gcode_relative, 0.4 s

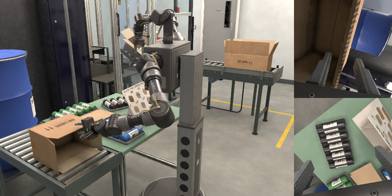R 494 -414 472, 1 0 -100, -87 50 -1, 110. L 338 566 215, 95 -15 -27, 26 -4 96, 40. Base. Camera -604 1539 826, 44 -84 -32, -89 -46 -2

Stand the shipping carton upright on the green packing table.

T2 G91 G1 X20.0 Y-3.1 Z-5.3
